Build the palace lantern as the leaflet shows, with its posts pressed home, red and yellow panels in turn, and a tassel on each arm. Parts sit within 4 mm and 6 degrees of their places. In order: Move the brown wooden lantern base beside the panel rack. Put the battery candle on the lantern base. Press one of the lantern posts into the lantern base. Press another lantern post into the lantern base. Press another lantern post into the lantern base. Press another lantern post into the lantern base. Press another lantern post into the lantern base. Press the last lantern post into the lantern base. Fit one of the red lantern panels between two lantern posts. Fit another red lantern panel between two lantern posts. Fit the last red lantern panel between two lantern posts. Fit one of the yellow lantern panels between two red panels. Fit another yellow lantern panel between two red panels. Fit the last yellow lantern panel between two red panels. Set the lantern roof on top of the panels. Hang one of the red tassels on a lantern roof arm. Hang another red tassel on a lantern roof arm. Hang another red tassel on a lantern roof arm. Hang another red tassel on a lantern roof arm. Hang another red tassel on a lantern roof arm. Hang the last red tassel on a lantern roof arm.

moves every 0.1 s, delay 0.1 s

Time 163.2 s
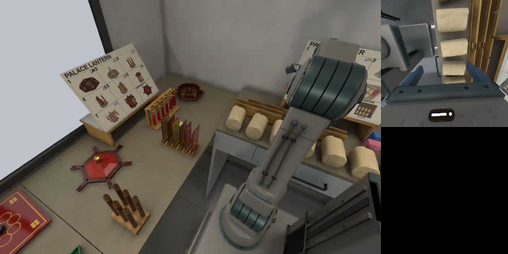C544 R614617390503600499548500588110e562545318

hold
B500500497
B500500488
B500500475
B500500460
R501500500 B500500449
R501500499 B500500439
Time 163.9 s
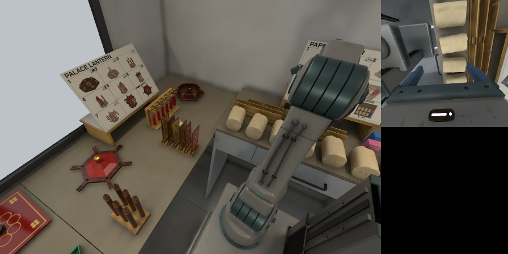C544 R619617387503600499553500585110e563545318

B500500432
B500500425
B500500420
B500500416
B500500415
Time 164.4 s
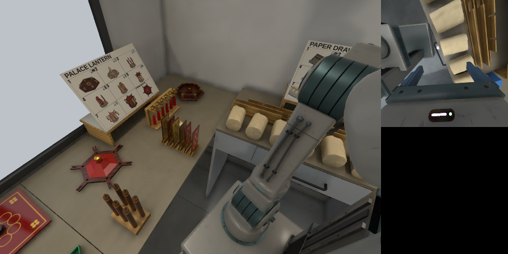C544 R640617371502600498572500570110e569545318

B500500417
B500500421
B500500427
B500500434
B500500443
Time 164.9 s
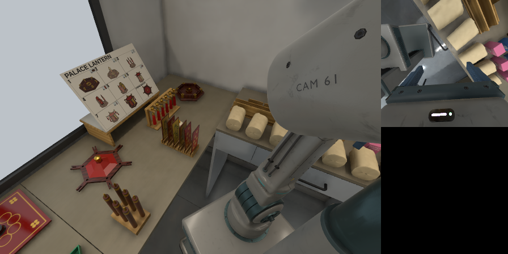C544 R658617347502600497588500547110e575545316

B500500454
B500500467
R500500501 B500500480
hold
B503500506
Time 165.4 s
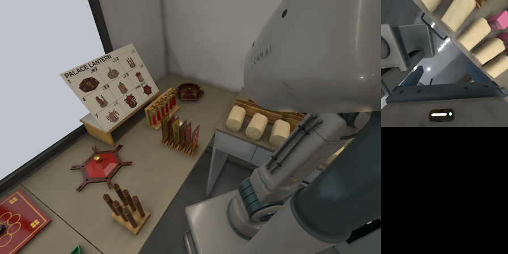C544 R664617332501600497594500533110e577545314

B507500519
B511500533
R499500502 B515501545
B520501556
B523501565
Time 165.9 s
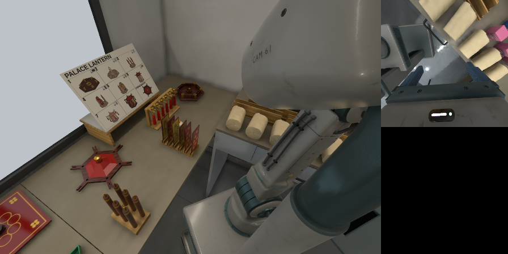C544 R660617343501600497592500540110e575545319

B526502572
R500499500 B528502579
R499499501 B530502582
B530502583
B530503584
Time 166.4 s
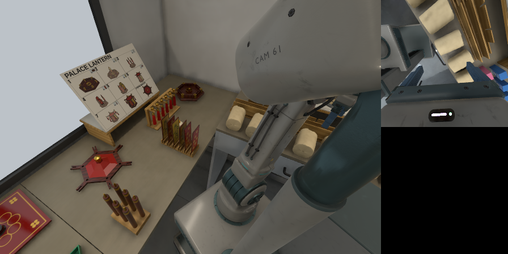C544 R639617378502600498579500562110e563545333

B529503582
B527502576
B525502567
R501500499 B522502560
B519501552
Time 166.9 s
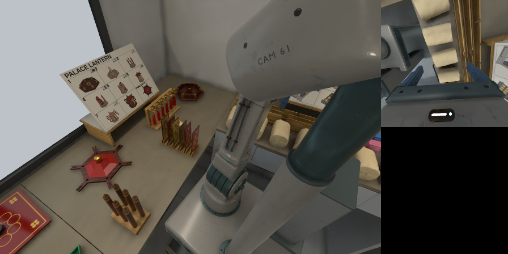C544 R607617408503600498559500581110e547545344

B515501540
R501500499 B510501528
B506501516
R502500499
hold
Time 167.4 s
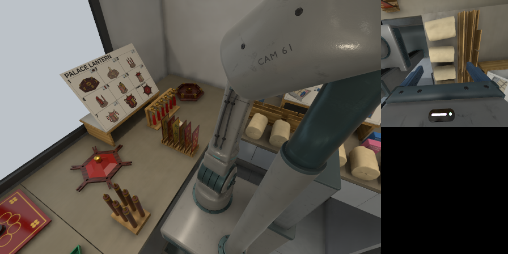C544 R589617419503600499547500588110e538545347

hold
hold
hold
B500500500
R500495500e500495500
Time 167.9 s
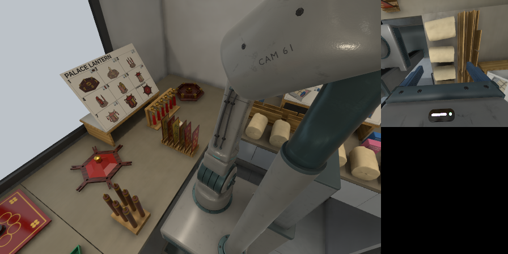C544 R590617419503600499547500588110e538545347

R500488500e500488500
R500479500e500481500
R500474500e500478500
R500472500e500477500
R500476500e500477500
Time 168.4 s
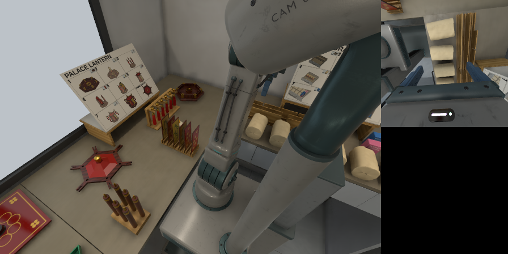C544 R590608419503600499547500588110e538539347

R500477500e500477500
R500478500e500477500
R500482500e500477500
R500490500e500483500
hold
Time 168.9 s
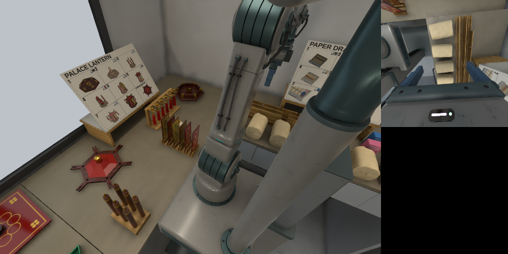C544 R590597419503600499547500588110e538527347

R500500500
hold
hold
R490502504500502500500
R479506509500503500500
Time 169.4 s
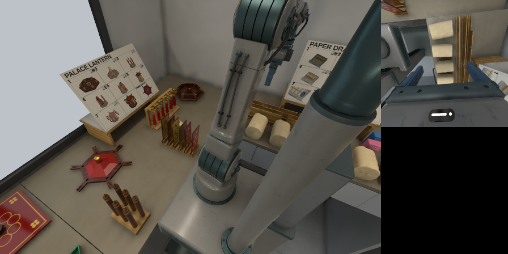C544 R590597419503600499548500588110e538525348

R466511516501505500500
R460515520501506501500
R456515522501507501500
R455514521501507501500
R456514521501507501500
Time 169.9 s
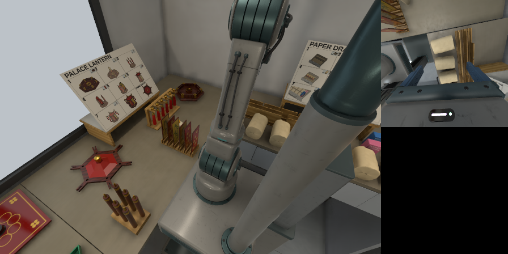C544 R571604428502600500556499583110e536525348

R456515521501507501500
R456515523501507501500
R454516523501507500500
R454516522501507500500
R454515523501507501500
